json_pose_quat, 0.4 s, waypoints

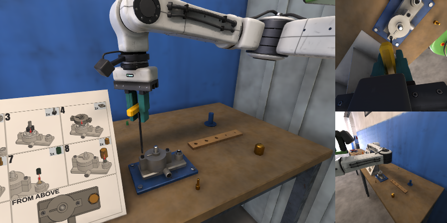R 750 313 198, 0 0 -100, -60 -80 0, 20. Base. Camera 356 364 364, 88 -29 -37, -31 -95 -2
{"arm": {"position": [0.750, 0.313, 0.198], "rotation": [0.002, 0.948, -0.318, -0.001], "gripper": 0.020}, "base": [0.000, 0.000, 0.000]}

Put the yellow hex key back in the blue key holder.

{"arm": {"position": [0.765, 0.289, 0.230], "rotation": [0.002, 0.976, -0.218, -0.002], "gripper": 0.000}}
